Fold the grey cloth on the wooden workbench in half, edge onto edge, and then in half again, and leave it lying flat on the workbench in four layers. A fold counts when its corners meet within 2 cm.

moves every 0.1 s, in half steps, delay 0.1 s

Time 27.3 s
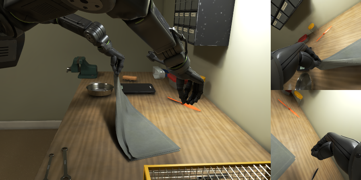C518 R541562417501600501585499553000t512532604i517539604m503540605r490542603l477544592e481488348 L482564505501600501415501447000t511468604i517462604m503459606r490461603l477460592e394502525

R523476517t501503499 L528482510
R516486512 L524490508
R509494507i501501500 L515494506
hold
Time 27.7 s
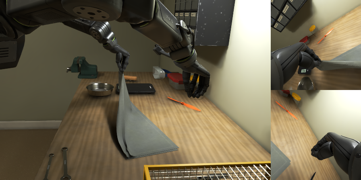C518 R545559420501600501585499553000t512532604i517539604m503540605r490542603l477544592e482491349 L487562507501600501415501447000t511468604i517462604m503459606r490461603l477460592e397500522

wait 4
R498498500
hold
hold
Rt501501500i500504501m500502501r500503500l499502500 L474514500500502500500
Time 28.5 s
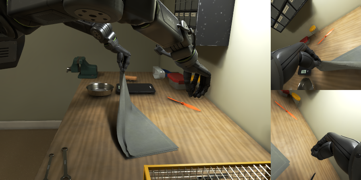C518 R546559420501600501585498553000t512532604i518539604m503540605r490542603l477544592e483492349 L488562507501600501415502447000t511468604i517462604m503459606r490461603l477460592e398501522

Rt501492501i501513503m500512502r499510501l497511501 L448530502500506500500
Rt501482501i502524502m500519501r500519501l499521500 L428548505500508500500
Rt500479500i500527500m500521500r500521500l501519500 L420558507500510500500
Rt500485500m500513499r501514499l501514499 L420568507498510500500e449528536
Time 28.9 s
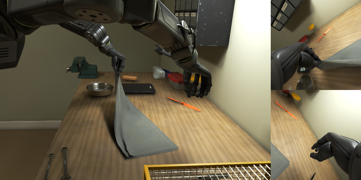C518 R546559420501600501585498553019t512521605i519553608m503554606r489555604l475558593e483492349 L481567508502600501413502450000t511468604i517462604m503459606r490461603l477460592e393502525

Rm500510499r500508499l501508499 L426576504498512500500e456530529
Rt501498500r500505499 L434582503498512500500e461540522
L438586502500510500500e464546518
L444588503500508500500
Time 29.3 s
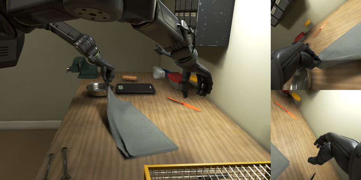C518 R546559420501600501585498553044t513511604i518568605m503567605r489567602l476569592e483492349 L469579509502600501410502456000t511468604i517462604m503459606r490461603l477460592e385507531

L448590502500508502500
L452588502500508502500
L456584501
L462574502500504500500e482544499
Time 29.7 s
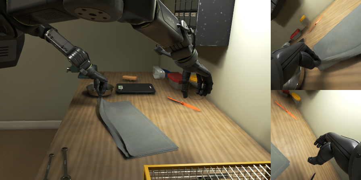C518 R546559420501600501585498553044t513511604i518568605m503567605r489568602l477569592e483492349 L461594509501600501408501460000t511468604i517462604m503459606r490461603l477460592e380516533

L470560501
L480538501
hold
hold
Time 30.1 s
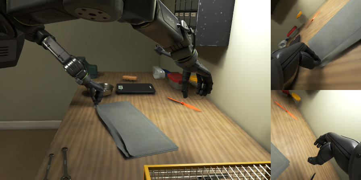C518 R546559420501600501585498553044t513511604i518568605m503567605r489568602l477569592e483492349 L457604510501600501408501461000t511468604i517462604m503459606r490461603l477460592e377522533

hold
hold
hold
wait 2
R496496501
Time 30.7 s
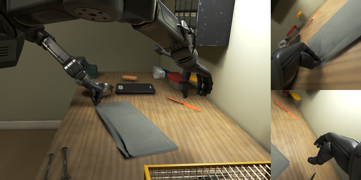C518 R546559420501600501585498553044t513511604i518568605m503567605r489568602l477569592e483492349 L456604510501600501408501461000t511468604i517462604m503459606r490461603l477460592e377523533

hold
R496496501
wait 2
Lt502493498i500501500m501502499r500498500l499498500
Lt502501500i500492502m500493500r500493500l498492501
Lt501510500i501484502m500487500r499482500l498484501
Lt501514500i501481501m500485500r499481500l501480500
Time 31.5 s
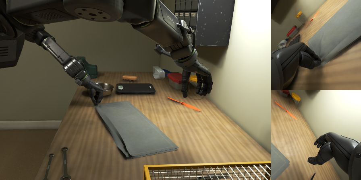C518 R546559420501600501585498553044t513511604i518568605m503567605r489568602l477569592e483492349 L456604510501600501408501461000t512467604i518460605m503458606r490460602l476458592e377523533

Li500484500m500489500r500485500
Lm500492499l502494499
Ll501497499
Lm500497500
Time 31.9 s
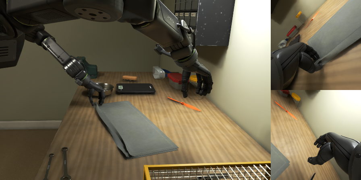C518 R546559420501600501585498553044t513511604i518568605m503567605r489568602l477569592e483492349 L457604510501600501408501461026t513480604i518441606m503443605r489440603l477439592e377523533

hold
hold
R489500508500496500500 L491498497
R478506526500486500500 L485496494
R465512546500476500500 L474492490
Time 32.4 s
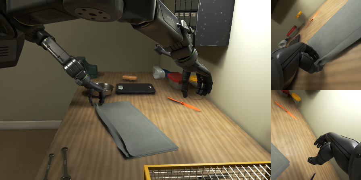C518 R545559421501600501585498553044t513511604i518568605m503567605r489568602l477569592e483492349 L456604509501600501408501461029t513481604i518440606m503440605r489440603l477438591e377523533

R456518564500466500500 L466488487
R449524573500458500500 L465478485t500501500i500499500m500499500r500499500l500499500
R444528578500454500500 L473468484
R445530576502454500500 L483460484500506500500t500503500i500497500m500497500r500497500l500497500
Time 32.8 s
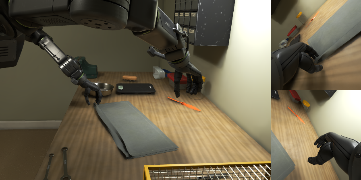C518 R539562430501600501575499567044t513511604i518568605m503567605r489568602l477569592e485497351 L452602508501600501408502461029t513481604i518440606m503439605r489440603l477438591e373523535

R451528571502456500500 L495456481500518500500e501464508
R456526564502460500500 L502458477500530500500t500504500i500497500m500497500r500496500l500497500e505456507
R460524555500464500500 L506460477500538500500e507450507
R463524548500466500500 L510464472498544500500t500503500i500497500m500497500r500497500l500497500
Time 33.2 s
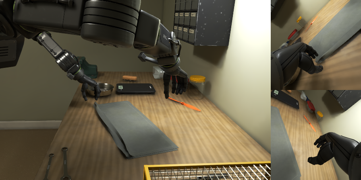C518 R532567442501600501555499583044t513511604i518568605m503567605r489568602l477569592e489505355 L451596505502600501405502468035t513484604i518437606m503436605r489436603l477435592e372518536

R467524546500468500500 L513464470498546500500
R468524544502468500500 L517466465498548500500t500503500i500497500m500497500r500497500l500497500
R470524541502468500500 L520468460500548500500
R470524539502468500500 L524472458500548500500
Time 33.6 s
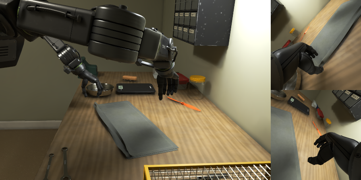C518 R526571450501600501538499592044t513511604i518568605m503567605r489568602l477569592e491512360 L453590500501600500400501494041t513487604i518434606m503433605r489433603l477432592e375510537

R470524539500468500500 L527476453500548500500e554442473
R471526537500468500500 L528478449498548500500e561438466
R473526535500468500500 L528480447500548500500e564442459
R475528532500468500500 L530484445500548500500e569446450
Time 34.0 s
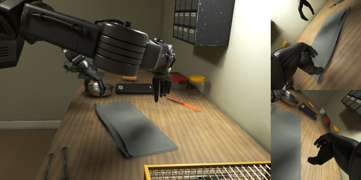C518 R522576457500600501521499598044t513511604i518568605m503567605r489568602l477569592e492519365 L457586492501600500402501521044t512489604i518433606m503432605r489432603l477430592e383501533

R475528532500468500500 L531490440498548500500e580438432
R475528532500470500500 L537494437499546496500e610410387
R476528530502470500500 L539494439499546496500e613410360
R478530528502468500500 L537500441502546498500e595442371
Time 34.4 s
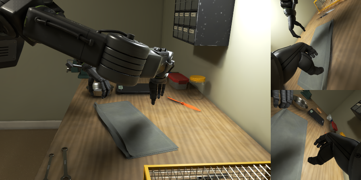C518 R518581462500600501502499600044t513511604i518568605m503567605r489568602l477569592e493525370 L463584482501600499412501548044t512489604i518433606m503432605r489432603l477430592e395490522

R480530526500468500500 L529506439500548502500e569486402
R478532526500468498500 L524516437500548502500e552522431
R478532528500468498500 L527520441500548502500e542540447
R480532526500468498500 L527526443500548500500e537552454
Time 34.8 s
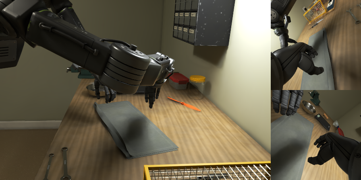C518 R516586467499600501484498599044t513511604i518568605m503567605r489568602l477569592e493531376 L470585472501600499428502569044t512489604i518433606m503432605r489432603l477430592e409484504

R483532521500468500500 L527530443500548500500e531568465
R485534519500472500500 L525538443500546500500e521586478
R485536519500480500500 L524544448500540500500e516602487
R486530516500488500500e496522525 L518542463500530498500e507592491
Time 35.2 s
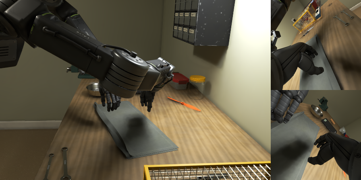C518 R513592471499600501467499594044t513511604i518568605m503567605r489568602l477569592e493536383 L474590462500600498450502587044t512489604i518433606m503432605r489432603l477430592e414494498

R489518510e497512517 L509528480502516498500e503562493
hold
hold
hold
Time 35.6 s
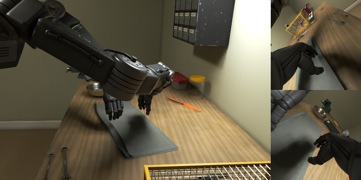C518 R512596473499600501462498592044t513511604i518568605m503567605r489568602l477569592e492538386 L477596458500600498462502592044t512489604i518433606m503432605r489432603l477430592e415505497

hold
hold
Le496518511
Le487528522
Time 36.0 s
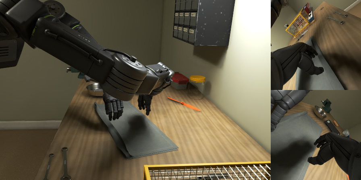C518 R512596473499600501462498592044t513511604i518568605m503567605r489568602l477569592e492538386 L477596458501600499462501592044t512489604i518433606m503432605r489432603l477430592e415506497

Le481542531
Le482548529
L498498500500500500500e476554528
Le479556522
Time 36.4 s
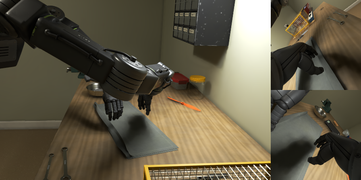C518 R512596473499600501462498592044t513511604i518568605m503567605r489568602l477569592e492538386 L477596457500600499462501592044t512489604i518433606m503432605r489432603l477430592e412511501

Le475560520
Le472564517
Le473568510
hold
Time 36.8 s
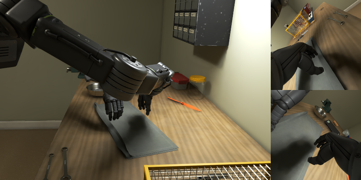C518 R512596473499600501462498592044t513511604i518568605m503567605r489568602l477569592e492538386 L477596457500600498462502592044t512489604i518433606m503432605r489432603l477430592e408520505

Le488534500
hold
hold
hold
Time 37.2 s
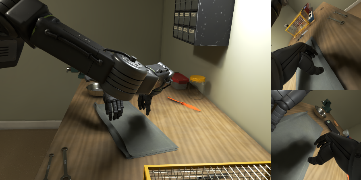C518 R512596473499600501462498592044t513511604i518568605m503567605r489568602l477569592e492538386 L477596458500600499462501592044t512489604i518433606m503432605r489432603l477430592e406526506

hold
R496516499 L498516500
R495532497 L502532500e498538476
R497544496 L502544498e497552468
R497542494 L504542499e495552466
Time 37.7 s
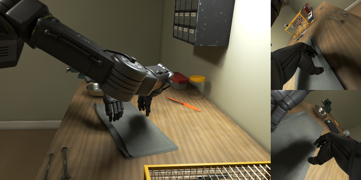C518 R512598473499600501462498592044t513511604i518568605m503567605r489568602l477569592e492539386 L477598458500600498462502592044t512489604i518433606m503432605r489432603l477430592e406529505

R495538497 L502538500e497542468
R495530497 L500530498e498534474
R498518498 L498520498e499520482
R498508498
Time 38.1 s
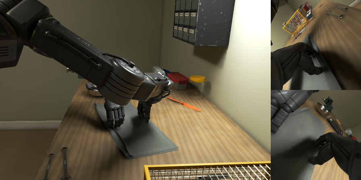C518 R511605472499600501462498592044t513511604i518568605m503567605r489568602l477569592e491542388 L478605457500600498462502592044t512489604i518433606m503432605r489432603l477430592e405536500

hold
Rt500504500i500497500m500498500r500497500l500498500 Lt501497501i500503500m501503500r500503500l500503500
Rt500506500i500495500m500495500r500495500l500495500 Lt501494501i500505500m501505500r500505500l500505500
Li500505500r500505500l500505500
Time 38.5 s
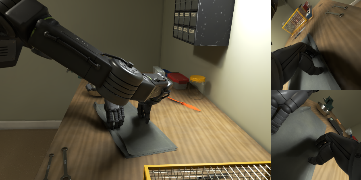C518 R511605472499600501462499592044t513511604i518568605m503567605r489568602l477569592e491542388 L478605457501600499462502592044t512489604i518433606m503433605r489432603l477431592e405537499

Ri500495500m500495500r500495500l500495500 Li500506500m500505500r500506500l500505500
Rt500505500i500495500m500495500r500495500l500495500 Li500506500m500505500r500506500l500505500
Rr500495500l500495500 Li500506500m500505500r500506500l500505500
Rt500505500i500495500m500496500r500495500l500495500 Lt500499499i500507499m500505500r500506500l500505500
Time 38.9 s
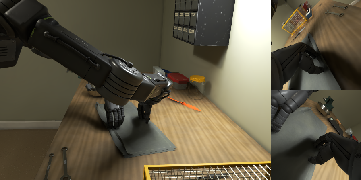C518 R512605472499600501462499592036t512513604i518561605m503562605r489561602l476563592e491542388 L478605457500600499462501592036t512488605i518440606m504439605r489439603l477438592e405537499

Ri500495500m500496500r500495500l500495500 Li500507499m500505500r500506500l500505500
Rt500505500m500496500r500495500l501495500 Li500506500m500505500r500506500l500505500
Rt500506500i500495500m500496500r500495500l501494500 Lm500505500r500506500l500505500
Ri500495500m500496500r500495500l500495500 Li500505500m500505500r500506499l500505500
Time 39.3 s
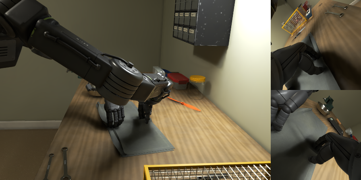C518 R512605472499600501462499592030t512514605i518556605m503557605r489555602l476557592e491542388 L478605457500600499462501592030t512489604i518447605m504445605r489447603l477444592e405537499

Rt500507500i500495500m500496500r500495500l500495500 Li500506500m500505500r500506499l500505500
Rt500507500i500495500m500496500r500495500l500495500 Li500506500m500505500r500506500l500505500
Rt500508500i500494500m500496501r500495500l500495500 Li500506500m500505500r500505500l500505500
Rt500508500i500494500m500496501r500495500l500494500 Li500507499m500505500r500505500l500505500
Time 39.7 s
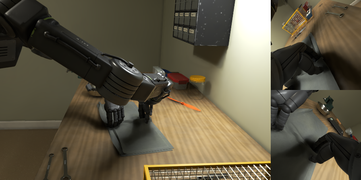C518 R512605472499600501462499592022t512516605i518551606m503552605r489549602l477550592e491542388 L478605457501600498462502592024t512488604i518452606m504451605r489454602l477450592e405537499

Rt500509499i500494499m500495500r500495500l500494500 Li500507499m500505500r500506500l500505500
Rt501509500i500494500m500494500r500495500l500494500 Li500506499m500505500l500505500
Rt501508500i500494500m500494500r500495500l500495500 Li500505499m500505500l500505500
Rt501507500i499495499m500495500r500495500 Lm500504500l500504500
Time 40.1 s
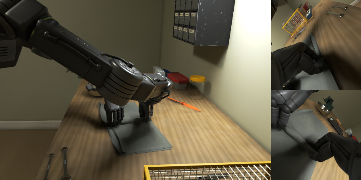C518 R512605472499600501462499592010t512523605i518545606m503546605r489543602l476543592e491542388 L478605457501600498462502592016t512487604i518459605m504458605r489460603l477456592e405537499

Rt500502499i499494498m500494500 Lt501492500m500499500
Rt501508498m500498499 Lt501487499i499503499m500500499
Rt501513497i499494498m500498498 Lt501485498i499504498m500501499
Rt502518496i499494498m501498498 Lt501487498i499505498
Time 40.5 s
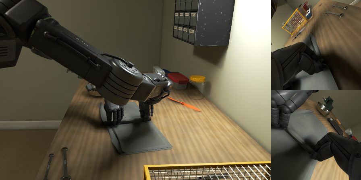C518 R511605472499600501462499592006t512522605i518541605m503541606r489538602l476540592e491542388 L478605457500600499462501592010t512484604i518462604m504460605r489461602l477460592e405537499

Lt501491499m500503500
R498504498 L498500498
R498488498m500498499 L498484498t501492499e497500505
R498468498 L498464498m500503500e492498513
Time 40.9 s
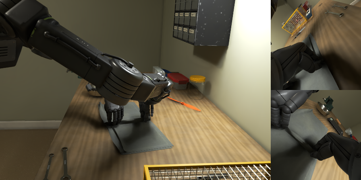C518 R512605472499600501462499592002t512527605i517542605m504542605r489538602l476540592e491542388 L478605457500600499462501592001t512477604i517464603m504462604r489461602l477460592e405537499

R497442496 L497440496t501492498m500503499e491494520
R497418494 L495418495e492484526
R494398489 L494400489
R495386483 L496386485t501492498
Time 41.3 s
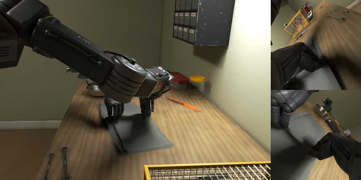C518 R512598471499600501462499592000t512529605i517541605m503542605r489538602l476540592e492538385 L479598457500600499462501592000t512476604i517464603m503463605r489461602l477460592e403536503

R498378476 L499378478
R500374472 L500376472
R499374466 L499376466e520428511
R498374460 L497376458
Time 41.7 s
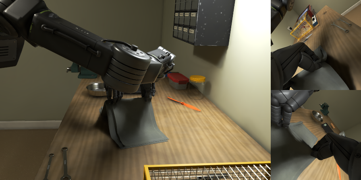C518 R512579468499600501462499592000t512529605i517541605m503542605r489538602l476540592e494530379 L479579454501600499462501592000t512476604i517463603m503463605r489461602l477460592e405527507

R498378450 L496380450
R499384441 L497386442
R499398433 L497398434
R499414431 L497416434e526432472
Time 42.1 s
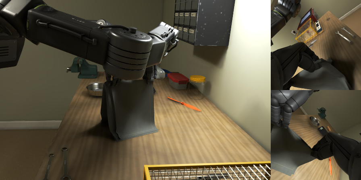C518 R512559461500600501462498592000t512529605i517541605m503542605r489538602l476540592e495520371 L479559446501600499462501592000t512476604i517463603m503463605r489461602l477460592e408515507

R498442450e490456461 L496444450e519446479
L496472472
hold
hold
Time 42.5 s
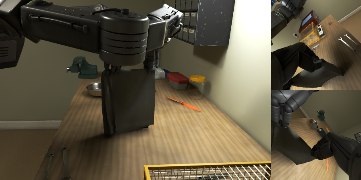C518 R512548452499600502462498592000t512529605i517541605m503542605r489538602l476540592e493512364 L479548437500600499462501592000t512476604i517463603m503463605r489461602l477460592e411506504

hold
hold
hold
hold
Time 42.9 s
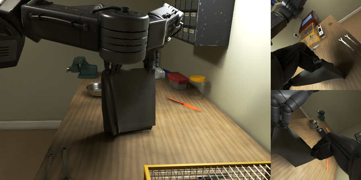C518 R512548452499600501462498592000t512529605i517541605m503542605r489538602l476540592e493512364 L479548437500600499462501592000t512476604i517463603m503463605r489461602l477460592e412506504

R495498497 L496498499
L496498499
R498498498
R498498498
